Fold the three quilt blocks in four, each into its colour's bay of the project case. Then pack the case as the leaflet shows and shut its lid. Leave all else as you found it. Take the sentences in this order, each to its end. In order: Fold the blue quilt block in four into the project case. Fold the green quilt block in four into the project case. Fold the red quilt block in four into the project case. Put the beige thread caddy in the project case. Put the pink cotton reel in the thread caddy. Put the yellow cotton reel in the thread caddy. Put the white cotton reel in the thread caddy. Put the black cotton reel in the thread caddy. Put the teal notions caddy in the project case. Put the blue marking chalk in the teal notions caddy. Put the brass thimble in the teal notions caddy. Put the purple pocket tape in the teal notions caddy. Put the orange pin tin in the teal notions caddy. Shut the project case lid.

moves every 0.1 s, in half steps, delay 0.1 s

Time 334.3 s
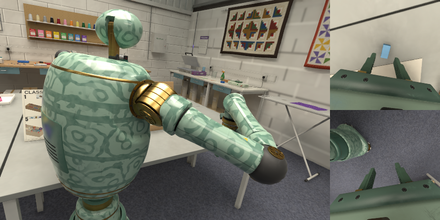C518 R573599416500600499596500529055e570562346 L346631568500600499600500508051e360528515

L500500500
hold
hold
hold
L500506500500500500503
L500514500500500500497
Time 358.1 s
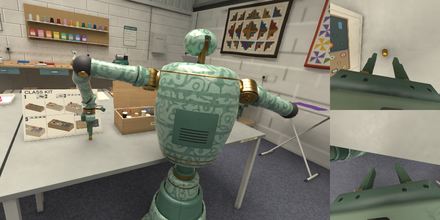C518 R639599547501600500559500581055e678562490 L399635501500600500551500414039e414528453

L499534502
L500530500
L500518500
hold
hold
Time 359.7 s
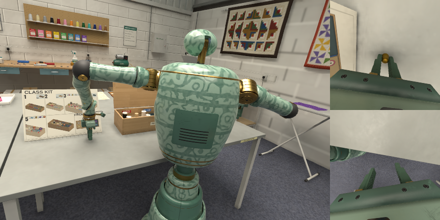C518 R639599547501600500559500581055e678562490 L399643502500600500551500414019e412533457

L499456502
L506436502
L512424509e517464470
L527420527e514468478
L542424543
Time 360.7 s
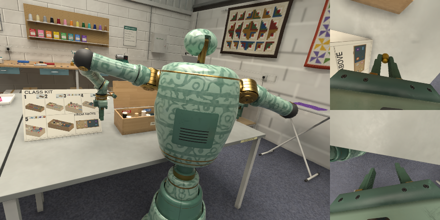C518 R639599547501600500559500581055e678562490 L414613516499600500550500414019e415521455

L567468562e479522548
L571474564e477526558
L574480561
L577490558
L578496556
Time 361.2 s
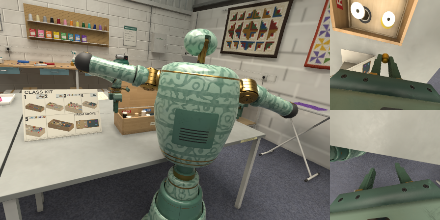C518 R639599547501600500559500581055e678562489 L432606533499600500550500413019e410526469

L578500554
L579500552
L579502552
L579502552
L580502550
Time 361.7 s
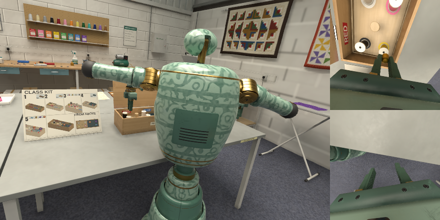C518 R639599547501600500559500581055e678562489 L453605547499600500550500413019e407537493

L582502549
L582502549
L583502547e545534595
L583504547
L584508549
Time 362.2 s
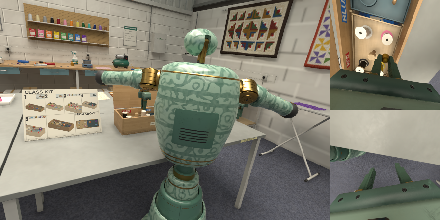C518 R639599547501600500559500581055e678562490 L475606561500600500550500413019e416550519

L583514547
L579520546
L572532543
L561542537
L542546526
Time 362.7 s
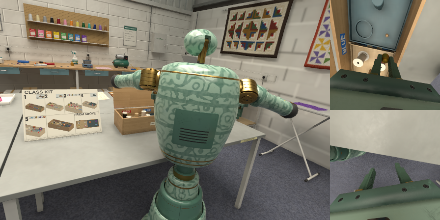C518 R639599547501600500559500581055e678562490 L496611573499600499550500413019e433557539

L526542518
L512526507
hold
L498500499
hold
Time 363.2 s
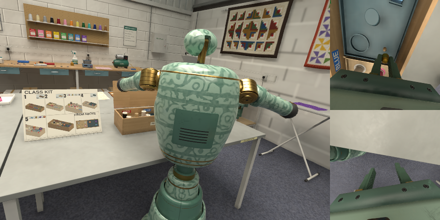C518 R639599547501600500559500581055e678562490 L503619577500600500550500413019e439562543

hold
hold
L502506501
L503512503
L504516506
L504516506500498500500
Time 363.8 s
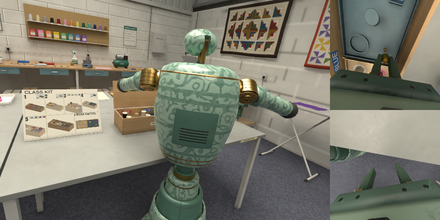C518 R639599547501600500559500581055e678562490 L503621578500600500550500413019e440563543

L502516505
L502514505
L503508503
hold
hold
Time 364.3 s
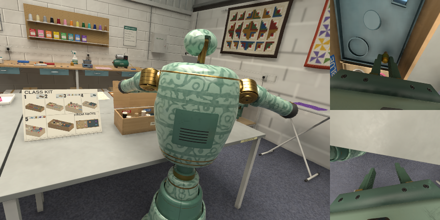C518 R639599547501600500559500581055e678562490 L504625579500600500551500414019e441565544

hold
L499502497
L501506498
L501508498
L500510500
L500508500
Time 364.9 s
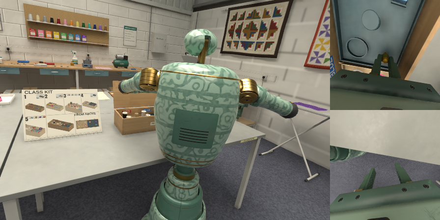C518 R639599547501600500559500581055e678562490 L504626579500600500551500414019e442566544

L500508500
L500508500
L501508498
L501508498
L500506500
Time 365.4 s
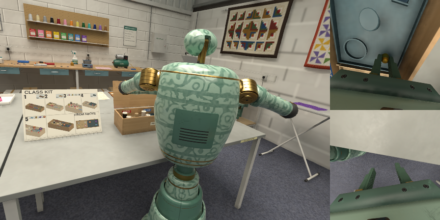C518 R639599547501600500559500581055e678562490 L504628579500600500551500414019e442567543

L498506499
L498506499
L500506500
L500506500
L500504500
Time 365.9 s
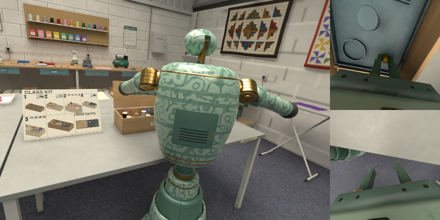C518 R639599547501600500559500581055e678562490 L504630579500600500551500414019e442568543

L500500500
hold
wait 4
L499500497500500500517
hold
hold
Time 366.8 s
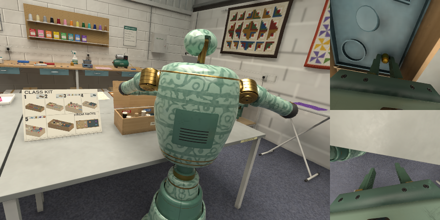C518 R639599547501600500559500581055e678562490 L504631579500600500551500414036e442568543

L500498500
R501500498500500500504 L500496500
R509502493500506500500 L500488500
R520504486500512500500 L501478498
R532508477500520500500 L501466498
R543512469500528500500 L501456498
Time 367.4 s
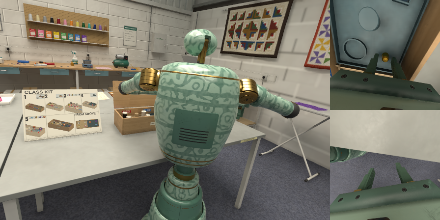C518 R641600546501600500563500578059e679561487 L504628579500600500551500414036e442567543

R551512465502532501500 L500452500
R553512464501530503503 L500454500
R554512462499530502500 L500456500
R554512462500530500500 L500456500
R553512464500530500500 L499458496500504500500
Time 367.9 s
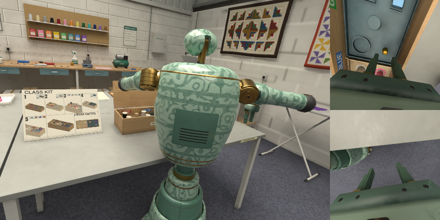C518 R654604537500600500581501558062e684543471 L504617579500600500551500414036e441561545

R556512463502530501504 L497460490500508500500
R561512460502532501500 L495460485500508500500
R564514457500532500500 L495462477500508500500
R564516457500530500500 L495464473500510500500
R564516457500530500504 L494466470500510500500
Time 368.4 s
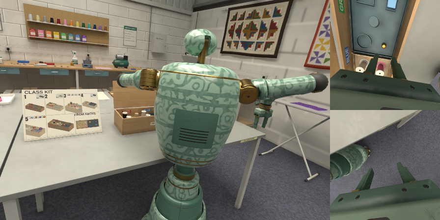C518 R670608527500600500594500533066e680519463 L504606576500600501546500411036e438555545

R553512464500524500500 L495472473498508499500
R538510471500518500500 L495480479
R521504484501510498500 L498488489500502500500
R508500495 L499496496
hold
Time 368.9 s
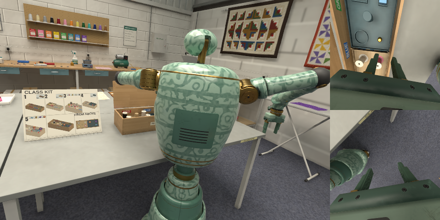C518 R682611518500600500599500514070e678513460 L502599570500600500540500408036e435551543

R500500500
hold
hold
R498500499
R497500501
hold
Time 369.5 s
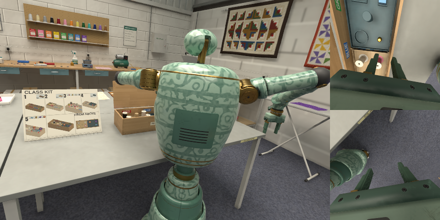C518 R682611518500600500599500514070e678513460 L502599570500600500540500408036e435551543

hold
hold
B500499501
B500498506
B500495514
B499492521
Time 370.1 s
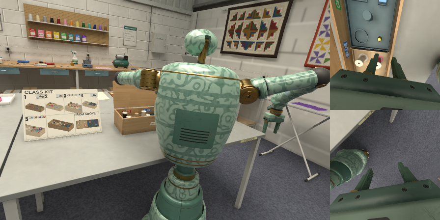C518 R682611520500600500599500515070e679513461 L502599570500600500541500409036e435551543

B499489529
B499487536
B499484543
B499481550
B499479556
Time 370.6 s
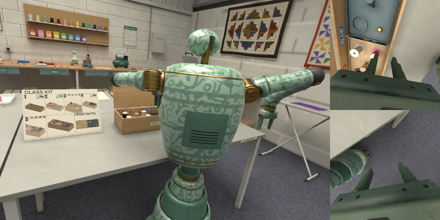C518 R680611536500600500596500528070e684513475 L495599562500600500553500415036e433551528

R501500498 B499477562
B499475567
B499473572
B500471575
B500470579
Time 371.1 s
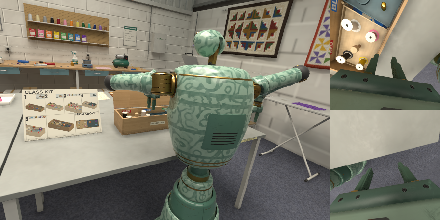C518 R671611566500600500586500550070e690513507 L485599546500600500572500430036e433551500

B499469582
B499469584
B500468584
B500468585
B499468585
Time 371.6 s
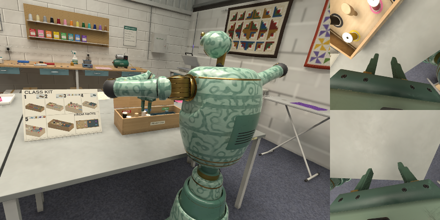C518 R650611599500600500567500574070e686513548 L479599524500600501589500455036e443551464

B499468584
B499469583
B500470581
B500471577
B499472573
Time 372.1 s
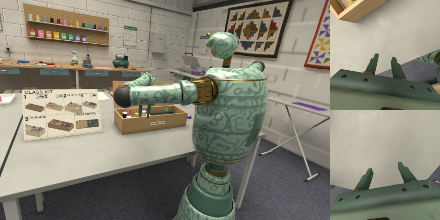C518 R620611625500600500541500591070e670513587 L480599501500600500599500485036e464551432

B499474569
B499476565
B499478559
B499480553
B499483547
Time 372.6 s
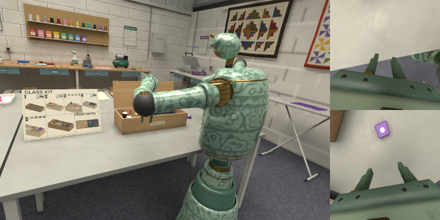C518 R592611637500600500518500598070e648513613 L485599483500600500600500509036e488551412

B499485540
B500487532
B500490525
B499494518
B499497510
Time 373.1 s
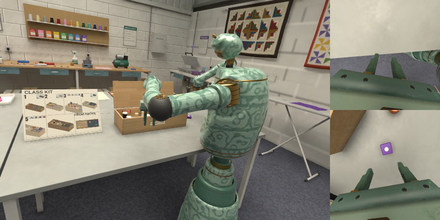C518 R576611641500600500506500600070e634513625 L490599475500600500598500521036e502551404

hold
hold
hold
E494500
E475500
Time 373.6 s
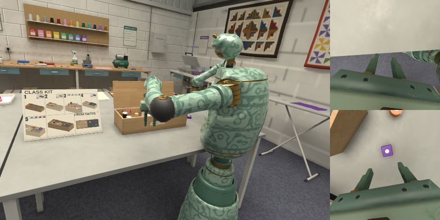C518 R575611641500600500505500600070e632513626 L490599474500600500597500522036e505551403

E445500
E411500
E382500
E361500
E352500
